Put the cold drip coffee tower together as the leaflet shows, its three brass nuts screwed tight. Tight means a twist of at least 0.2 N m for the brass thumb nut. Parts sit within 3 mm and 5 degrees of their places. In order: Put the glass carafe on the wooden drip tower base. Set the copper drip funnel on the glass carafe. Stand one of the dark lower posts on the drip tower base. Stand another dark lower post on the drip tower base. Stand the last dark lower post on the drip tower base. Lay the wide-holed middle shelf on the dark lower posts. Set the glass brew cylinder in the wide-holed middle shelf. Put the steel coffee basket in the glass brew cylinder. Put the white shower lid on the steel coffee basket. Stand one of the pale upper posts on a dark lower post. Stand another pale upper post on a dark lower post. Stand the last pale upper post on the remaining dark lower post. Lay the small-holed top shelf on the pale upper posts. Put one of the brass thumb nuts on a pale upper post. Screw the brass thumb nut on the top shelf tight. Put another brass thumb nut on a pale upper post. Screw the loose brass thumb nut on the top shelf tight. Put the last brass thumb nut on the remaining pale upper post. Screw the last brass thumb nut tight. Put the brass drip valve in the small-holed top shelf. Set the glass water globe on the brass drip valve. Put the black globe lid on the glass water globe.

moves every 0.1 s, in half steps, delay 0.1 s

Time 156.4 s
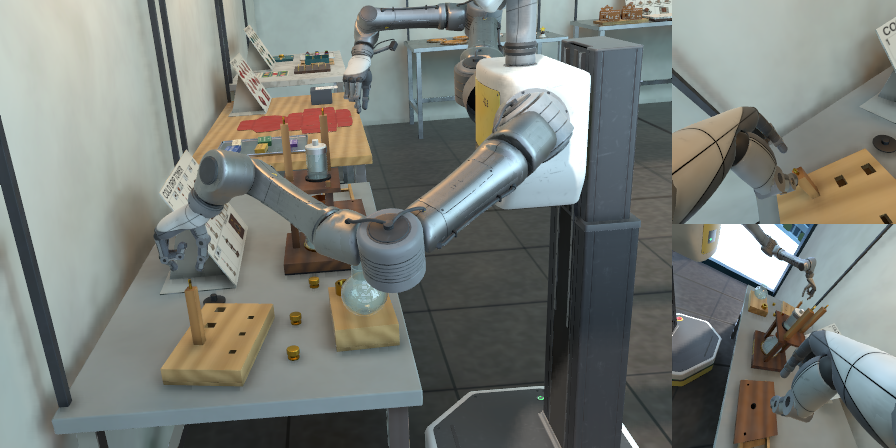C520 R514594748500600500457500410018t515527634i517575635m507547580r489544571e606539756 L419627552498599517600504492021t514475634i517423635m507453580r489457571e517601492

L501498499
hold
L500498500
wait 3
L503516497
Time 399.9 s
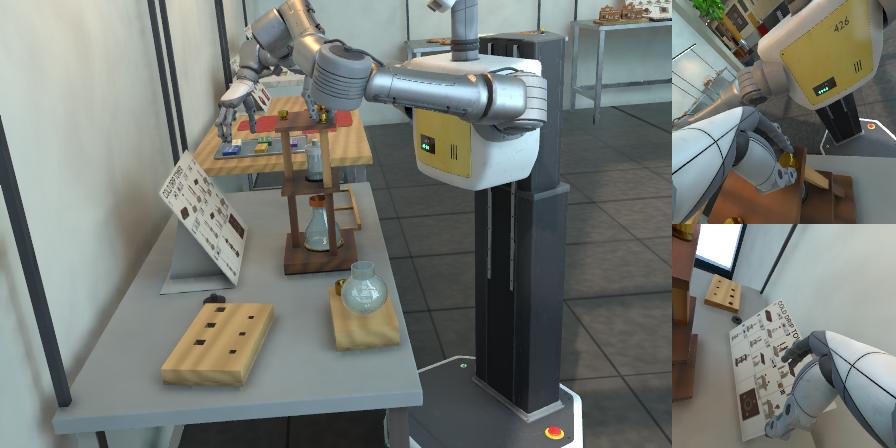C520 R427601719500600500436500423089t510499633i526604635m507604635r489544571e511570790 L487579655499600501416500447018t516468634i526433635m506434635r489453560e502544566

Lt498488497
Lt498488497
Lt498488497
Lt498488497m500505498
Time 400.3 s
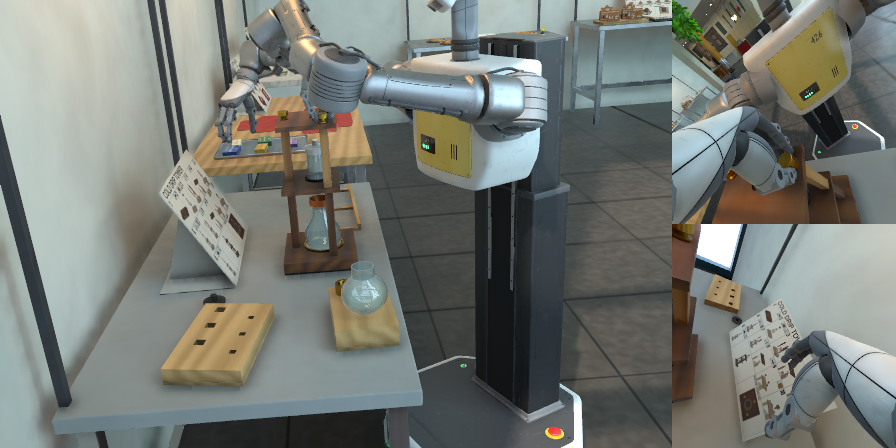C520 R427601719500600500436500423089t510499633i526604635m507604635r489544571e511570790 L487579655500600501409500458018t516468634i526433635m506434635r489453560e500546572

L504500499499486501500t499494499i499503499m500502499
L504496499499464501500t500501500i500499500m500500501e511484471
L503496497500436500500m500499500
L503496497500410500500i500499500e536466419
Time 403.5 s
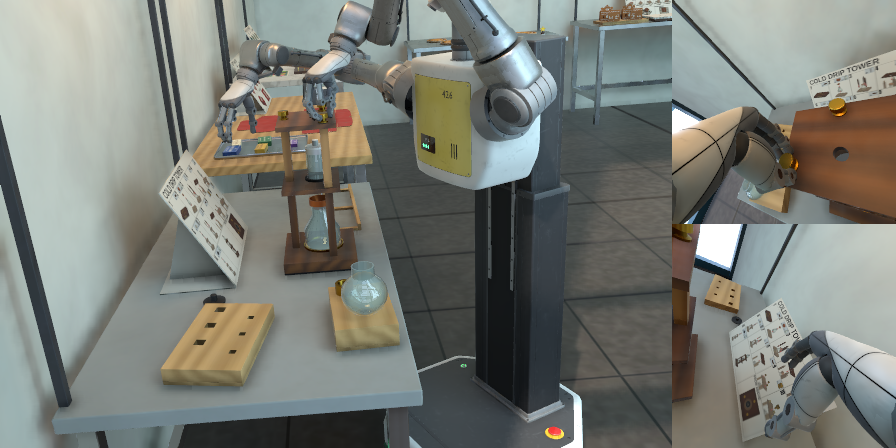C520 R427601719500600500436500423089t510499633i526604635m507604635r489544571e510570790 L488578655500600500579500562020t515469635i526433636m507433636r489457571e541484600

L503506500501518501500t501487496i499505498m499504498r500500497
L503504500500540500500t501485495i499507497m500506497
L503502497500564500500t501486496r500500497
L502502496500586500500t501486497i498508498m500507498r500500497
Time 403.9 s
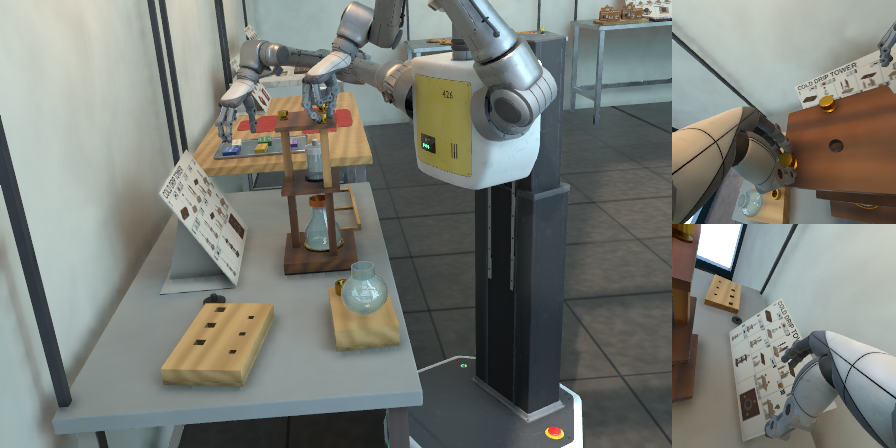C520 R427601719500600500436500423089t510499633i526604635m507604635r489544571e510570790 L488579655500600500590500544018t516467634i526433635m506433635r489457569e540484595

L502502496501600499500t501486496m500506498r500500497e472538380
L503502497501604499500t501486496r500500497
L503502497501606499500t501486496r500499497
L503504497503606500500t501486496r500499497e476562399
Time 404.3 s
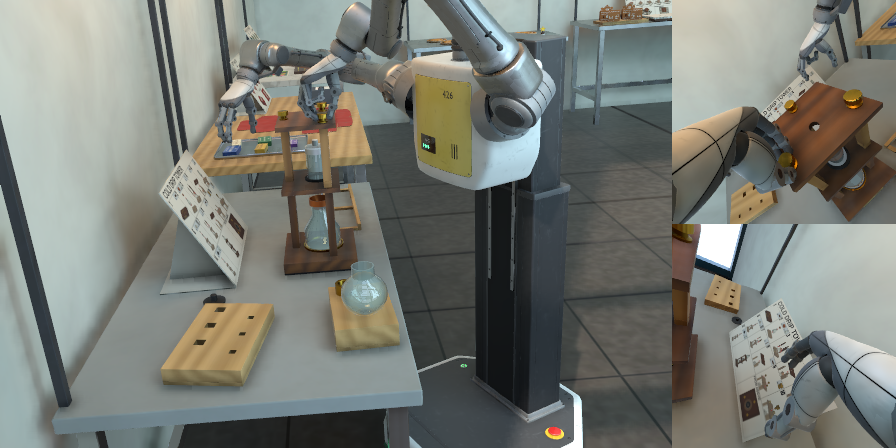C520 R427601719500600500436500423089t510499633i526604635m507604635r489544571e510570790 L488579655500600499596500473018t516467634i525433636m506433635r489457565e535491572

L503504497503602500500t500486496r500499497
L504502499503596500500t500486496e473560440
L503502500503592500500t500486496r500499498e438606437
L501504499501594499500t500486496e403666441
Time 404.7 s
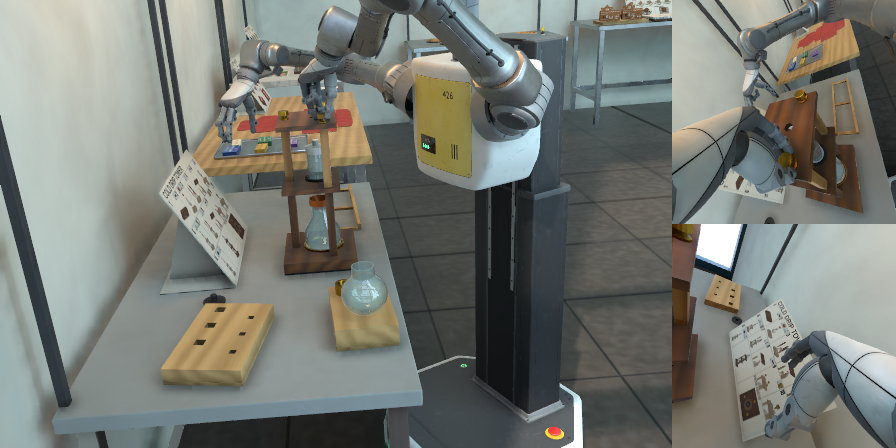C520 R427601719500600500436500423089t510499633i526604635m507604635r489544571e511570790 L488579655499600499553500415018t516467634i525433636m506433635r489455561e531502554

L499504496501600499500t500486496r499498499e400674473
L502502496501604499500t500486496
L504502502499606499500t500486496
L506502503499608499500t500486496
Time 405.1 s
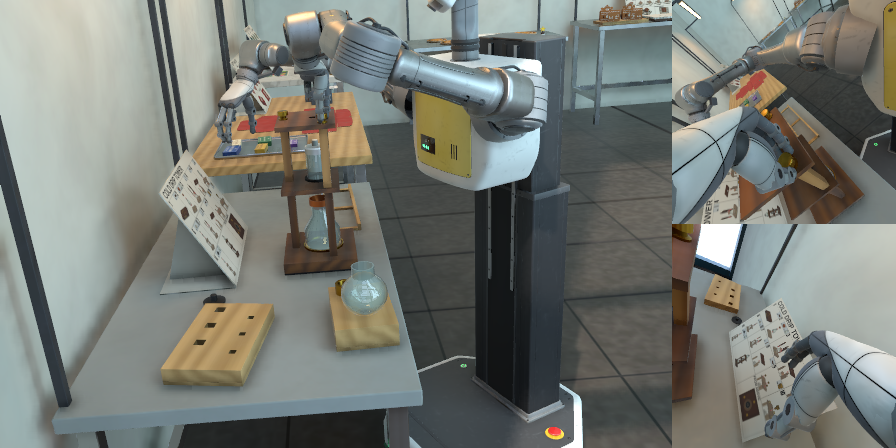C520 R427601718500600500436500423089t510499633i526604635m507604635r489544571e511570790 L487579654499600500482500402018t516467634i525433636m506433635r489453560e513534548

L504502502499608499500t499486496e442564590
L504504499499602499500t499486496e458534592
L504502499499588499500t499486496e471508588
L504502499499562499500t499486496
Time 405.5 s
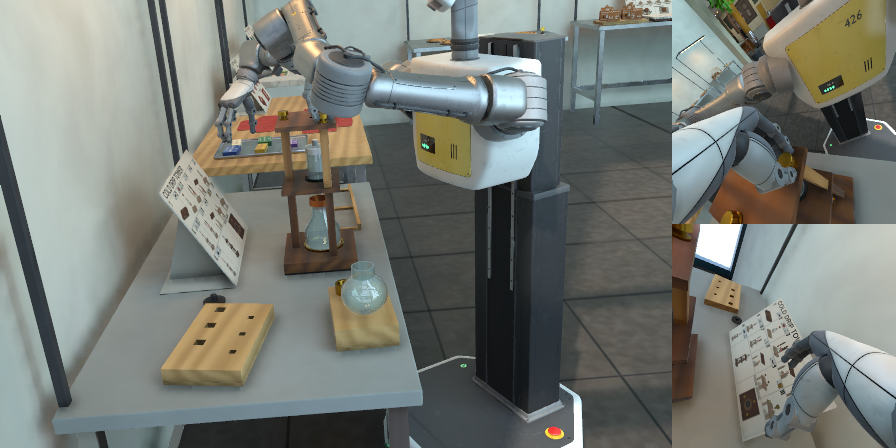C520 R427601719500600500436500423089t510499633i526604635m507604635r489544571e511570790 L487579655499600501419500441018t516467634i525433636m506433635r488453560e501547564

L503502500499528499500t499486496
Lt499486496
Lt499486496
Lt499486496
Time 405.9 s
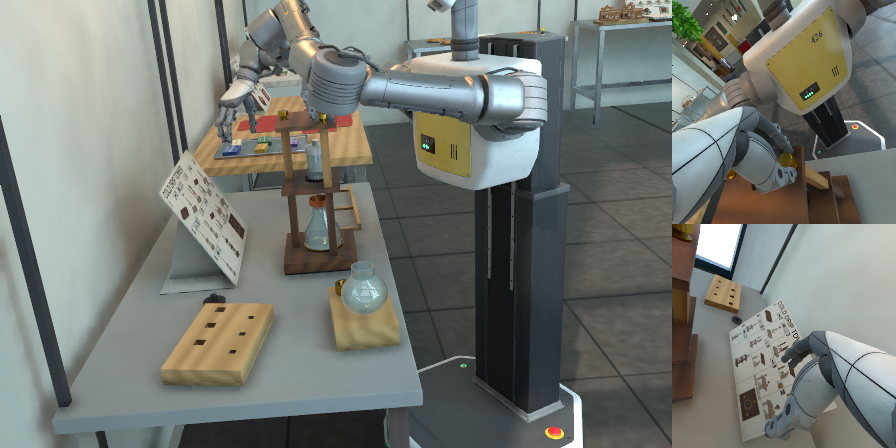C520 R427601719500600500436500423089t510499633i526604635m507604635r489544571e511570790 L487579655500600501409501458018t516467634i525433636m506433635r488453560e499547572

L503502500499496501500t499490497i499506498m500504498
L504498499499476501500t500497500i500502500m500501500
L503496497500450500500t500501500i500499500m500499500e514486457
L503496497500422500500
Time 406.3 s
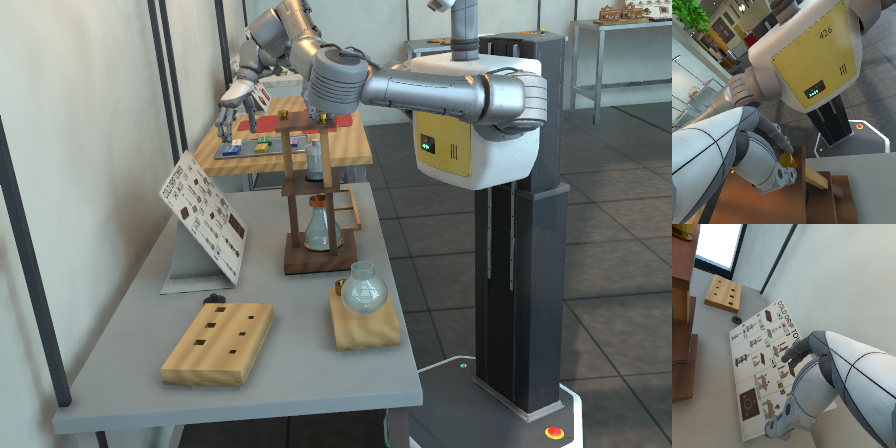C520 R427601719500600500436500423089t510499633i526604635m507604635r489544571e511570790 L487579655500600500415500447019t515468635i526433636m506433635r488453560e500547570

L504498496501402501500i500499500m500499500e542460413
L503498497501392501500t500501500i500499500m500499500
L504496499503390500500t500503500i500496500m500497500e566416430
L504496499504392502500t499504500i499495500m500497500
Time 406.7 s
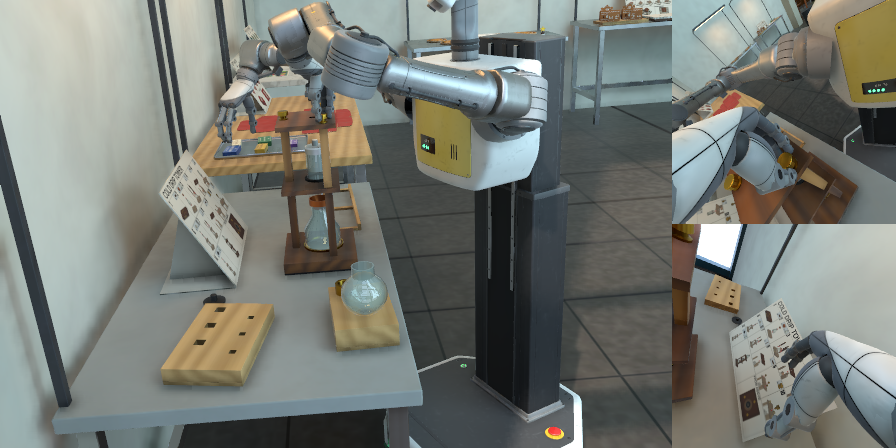C520 R427601719500600500436500423089t510499633i526604635m507604635r489544571e511570790 L487579655500600498472498404022t515469634i526430636m507430635r488453560e508538554

L504498499503394503500t500502500
L504498499503402503500i500498500r500502505e584366516
L506496500503408503500i501500500r500501505e578374542
L506496500503410503500r501501506
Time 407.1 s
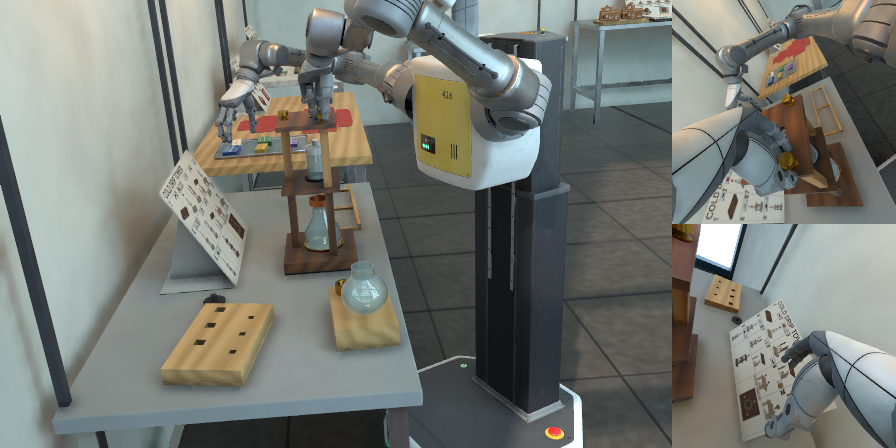C520 R427601719500600500436500423089t510499633i526604635m507604635r489544571e511570790 L487579655500600499546499411029t515472634i525426636m507427635r489455563e525512550

L504498499501406501500r501501506
L503498497501400501500e521446574
L501498499501394501500r500501504
L503498500500392503500r500501502e525442622
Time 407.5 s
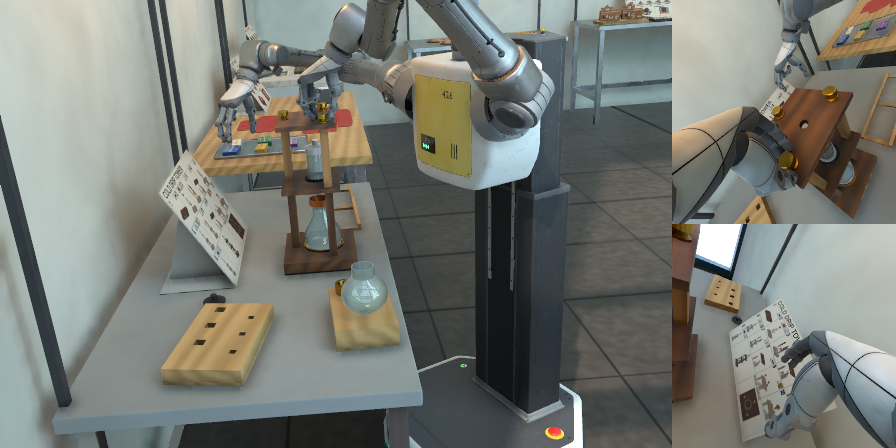C520 R427601718500600500436500423089t510499633i526604635m507604635r489544571e511570790 L488579654501600500593499463028t515472634i526426636m507427635r489456570e534495562

L504498502497390503500
L504496502497398503500
L503498500497418503500
L503498497499444501500e512490577
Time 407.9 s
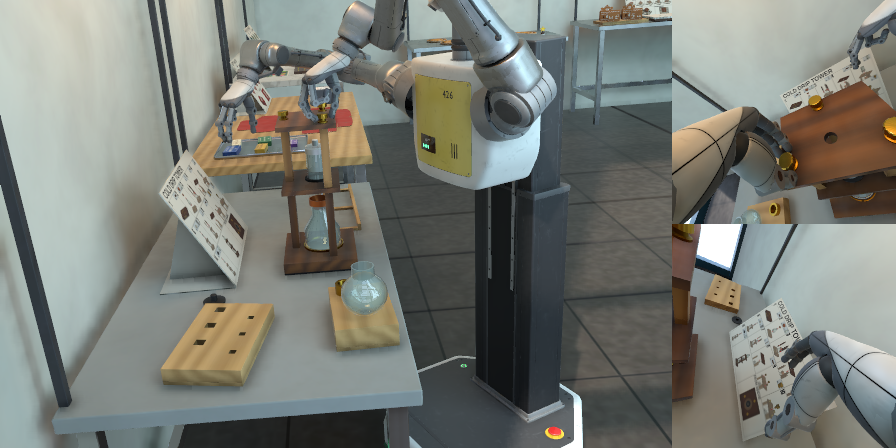C520 R427601719500600500436500423089t510499633i526604635m507604635r489544571e511570790 L488579655500600501593499537028t515472634i526426636m507427635r489457571e539485587

L503498497497474500500
hold
hold
L504498499
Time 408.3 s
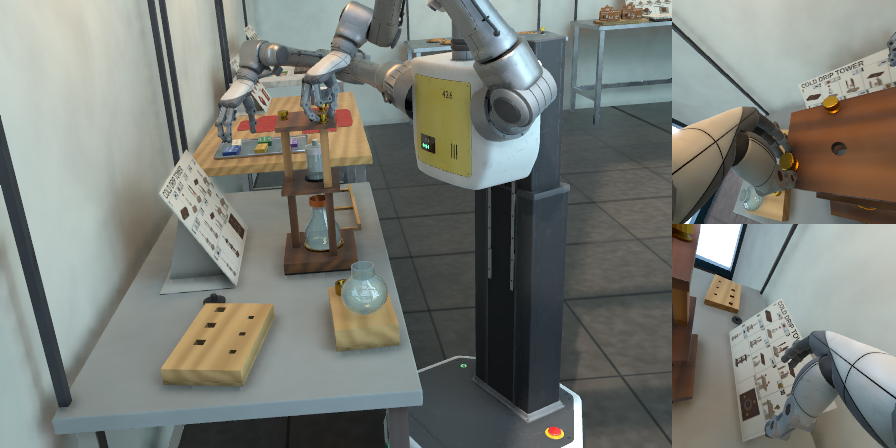C520 R427601719500600500436500423089t510499633i526604635m507604635r489544571e510570790 L487579655500600500585500553028t515472634i526426636m507427635r489457571e541484596

L504498499500496500500t501497500i500505500m500503500
L503498500500484500500t501495500i500507500m500505500
L503498500500480500500t501495500i500507499m500505500
Lt500501500i500507499m500505500
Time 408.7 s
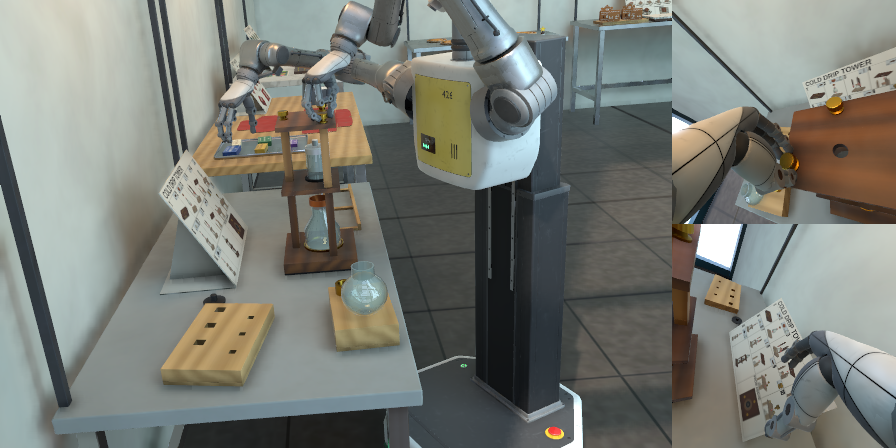C520 R427601719500600500436500423089t510499633i526604635m507604635r489544571e511570790 L488579655500600500580500559022t515469634i526431636m507431635r489457571e541484598

Lt500501500i499502500m500505500
Lm500505500
L503500497501502501500t500498500i499502500m500501500
L503504500501508501500t501492498i499505498m500501498r500500499
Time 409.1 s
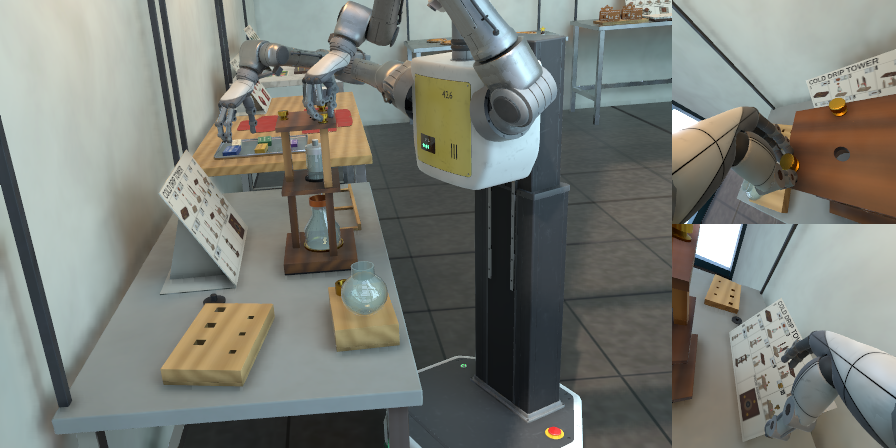C520 R427601719500600500436500423089t510499633i526604635m507604635r489544571e510570790 L487578655500600500579500561020t515471635i526433636m507435636r489457571e541484599

L503506500500522500500t501487497i499507498m500503498r500500497
L504504499500546500500t501486497i499507498m500505498
L503502497500572500500t501486496i499508497r500500497
L503502497500590500500t501486496i499509497m500506498r500500497e477524395
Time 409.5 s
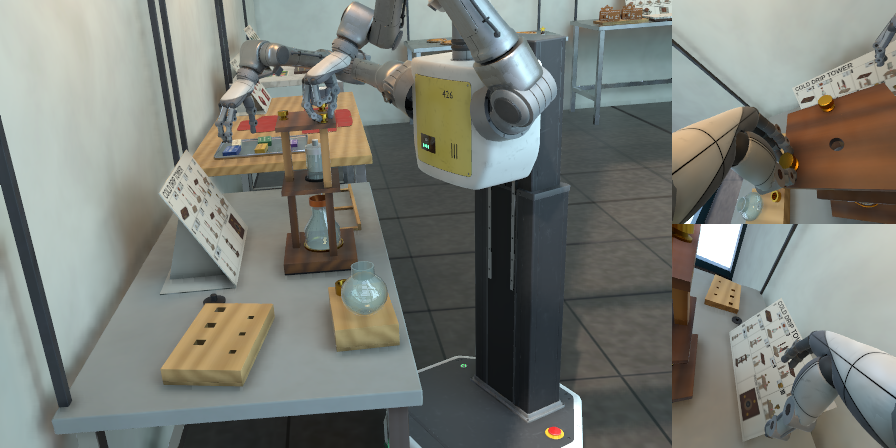C520 R427601719500600500436500423089t510499633i526604635m507604635r489544571e510570790 L488579655500600500592500540018t515468634i526434636m507435635r489457568e540484594

L503502497500602500500t501486496r500500497
L504502499501606499500t501486496r500500497e471554376
L504502499503606500500t501486496r500499497
L506502497503604500500t501486496r500499497e479556405
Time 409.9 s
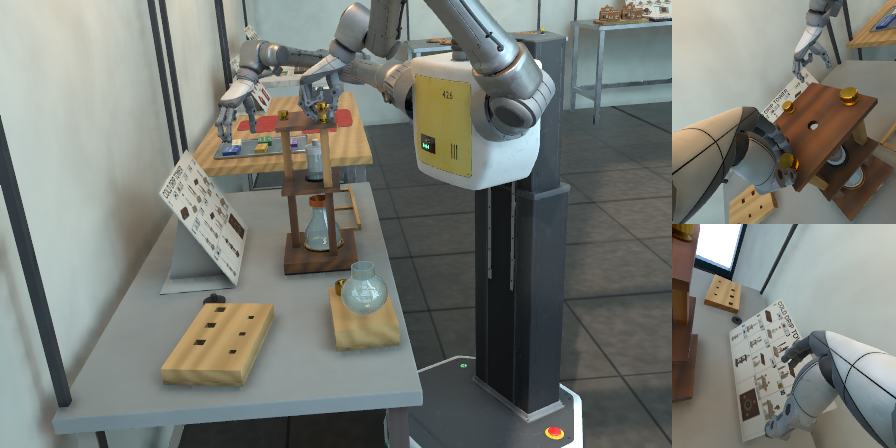C520 R427601719500600500436500423089t510499633i526604635m507604635r489544571e511570790 L487579655500600499594500467017t515468634i526434636m507435635r489457565e535491570

L504502496501600499500t501486496r500499497
L501502499501596499500t500486496e465568440
L503502500503592500500t500486496r500499498e425626433
L501502499503596500500t500486496e398676442
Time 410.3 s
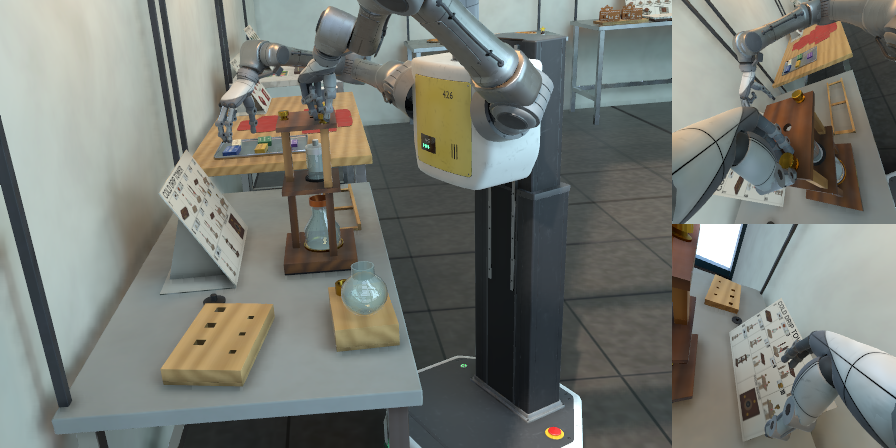C520 R427601719500600500436500423089t510499633i526604635m507604635r489544571e511570790 L488579655499600499549499413017t515468634i526434636m507436635r489455561e531503554

L502502496501602499500t500486496r499498499
L503502497500606497500t500486496
L506502500499606499500t500486496
L506502500499608499500t500486496
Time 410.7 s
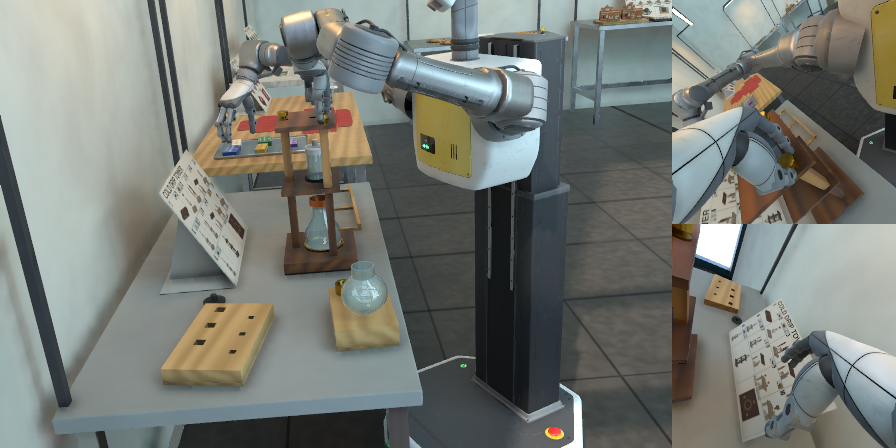C520 R427601719500600500436500423089t510499633i526604635m507604635r489544571e511570790 L487579654499600500476500403017t515468634i526434636m507435635r489453560e512534549

L504502499499606499500t500486496
L504502499499596499500t500486496e462524591
L504502499499582499500t500486496e475500584
L504500499499554499500t500486496
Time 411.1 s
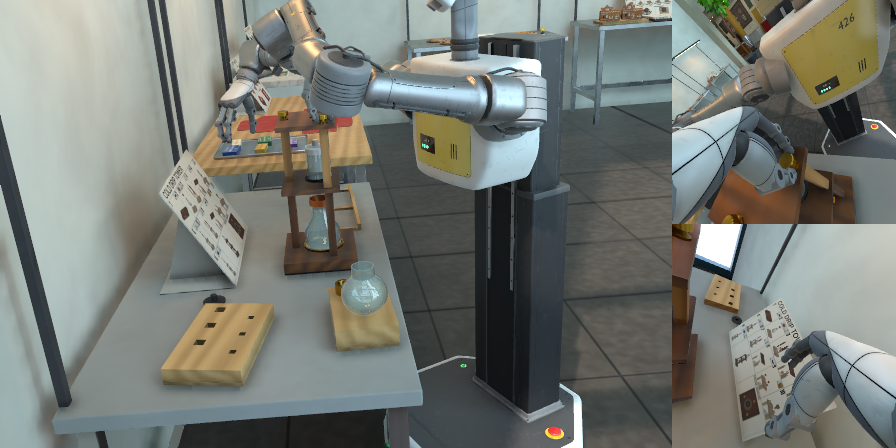C520 R427601719500600500436500423089t510499633i526604635m507604635r489544571e511570790 L487579655499600501417500444017t515468634i526434636m507436635r488453560e501547565

Lt500486496
Lt500486496
Lt500486496m500504498
Lt500486496
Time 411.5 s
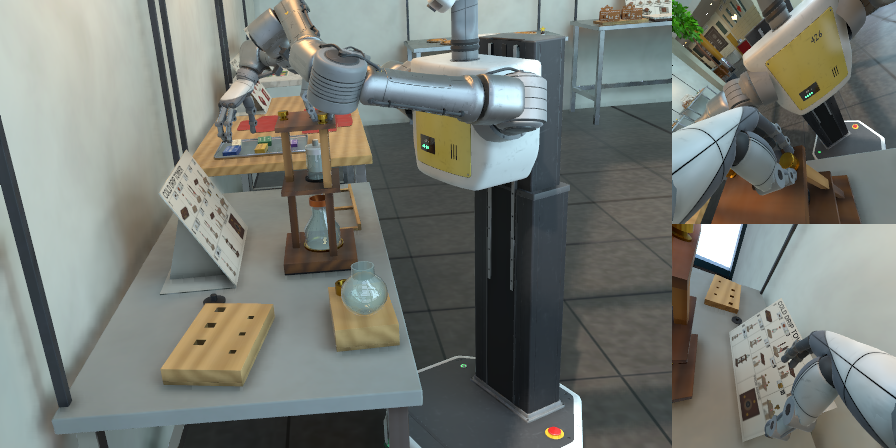C520 R427601719500600500436500423089t510499633i526604635m507604635r489544571e511570790 L487579655500600501409500458017t515468634i526434636m507436635r488453560e500547571

Lt500486496
L504500499499492501500t500492498i499505499m500502499
L504496499500470500500t500499500i500501500m500501500
L503494497500442500500t500501500i500499500m500499500e518484447
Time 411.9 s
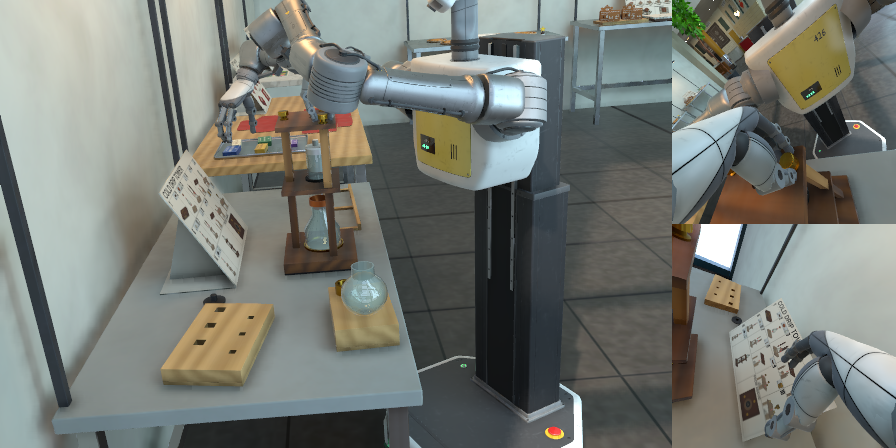C520 R427601719500600500436500423089t510499633i526604635m507604635r489544571e511570790 L488579655500600500412500453018t515469634i526433636m507436635r488453560e500547571

L504496496500414500500
L504496496501406501500t500500499i500499500m500500499e540460420
L504496496503420500500t500501500i500498500m500500499
L504496499503448500500t499504500i500495500m500497500
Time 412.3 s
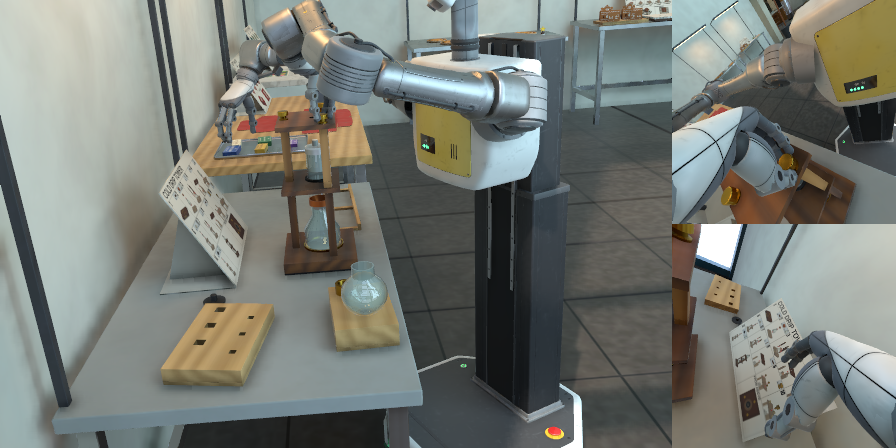C520 R427601718500600500436500423089t510499633i526604635m507604635r489544571e511570790 L488579654500600499454499411022t515471634i526432636m507433635r488453560e506540557

L503498500503476500500m500497499
Lt500502500
Lt500499500m500498500r500501501
Li500499500m500497501r500502505
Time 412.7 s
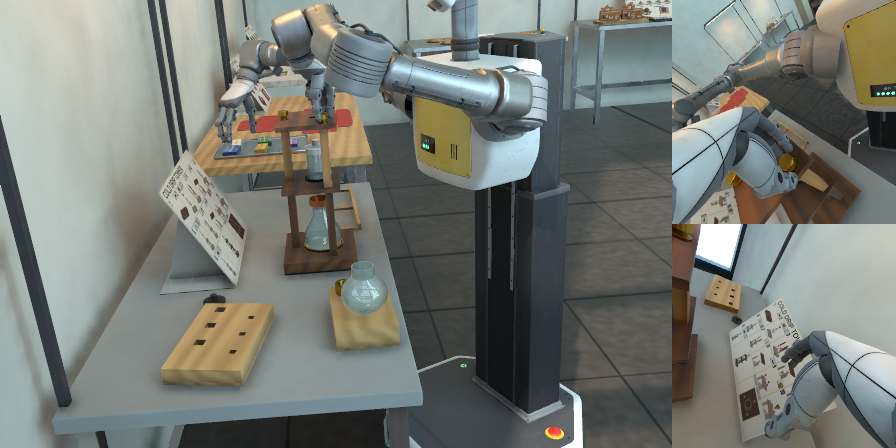C520 R427601719500600500436500423089t510499633i526604635m507604635r489544571e511570790 L488579655501600500469500405029t515474634i526428636m507430634r488453560e510537551

Lr501503507
Lt500499500r501502507
Li499500500m500499500r500501506
Lr500500504
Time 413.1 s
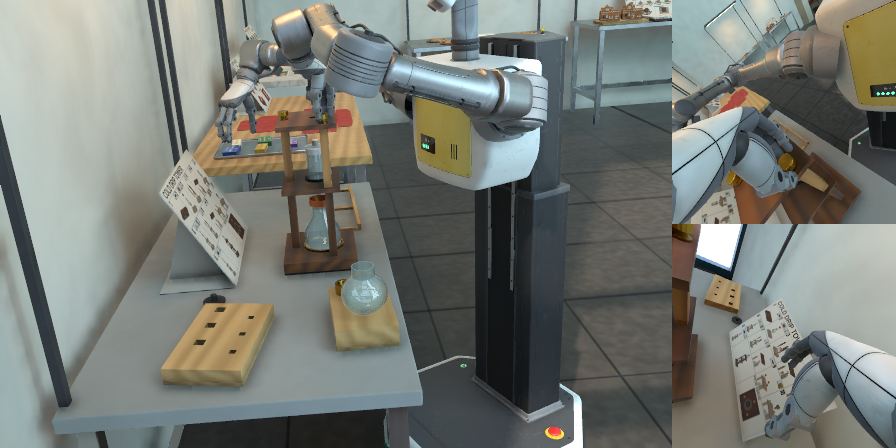C520 R427601719500600500436500423089t510499633i526604635m507604635r489544571e511570790 L488578655500600500469500405029t515472634i526427636m507427635r489456568e510537551

hold
hold
L504500499499488501500t500497500i500505500m500503500r500500501
L504500499499480501500t501495500i500506500m500505500e514476489
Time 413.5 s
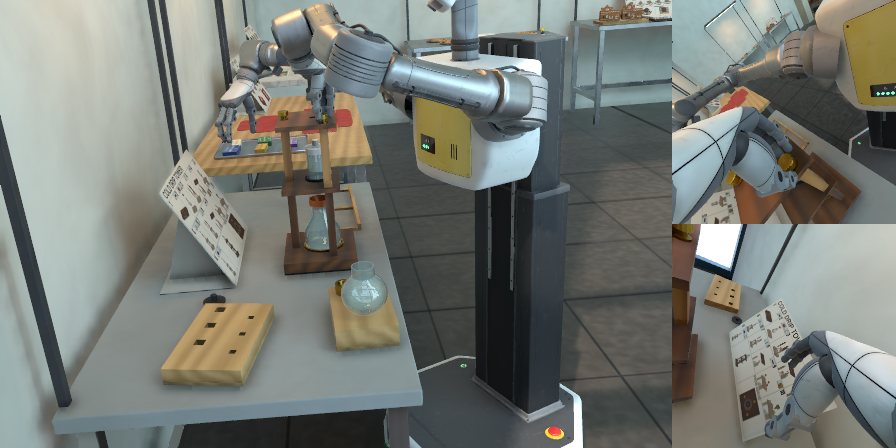C520 R427601719500600500436500423089t510499633i526604635m507604635r489544571e511570790 L488579655500600500470500405029t515472634i525427636m507427635r489456571e510537551

L506498497501484501500i500507499m500505500
Lt501496500i500507499m500505500
Lt500499500i500502500m500501500
Lt501488497i499506499m500505498r500500498
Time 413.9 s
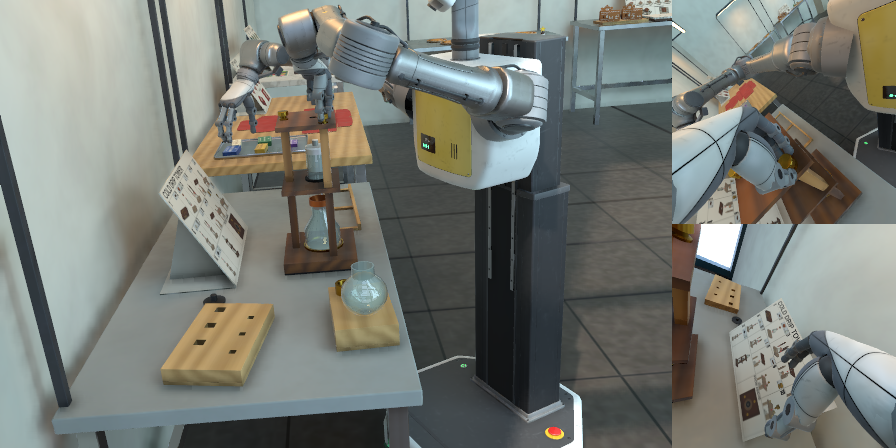C520 R427601719500600500436500423089t510499633i526604635m507604635r489544571e511570790 L488579654499600500479500402020t515469635i526434636m507432636r489456572e512533549

Lt502477492i498511496m499510495r500500497
L503500500500502500500t503473490i498513495m499512494r500500497
L503502500500508500500t502480493i498511496m499510496r500500497
L503504500500516500500t502479493i498512496m500511496r500500497
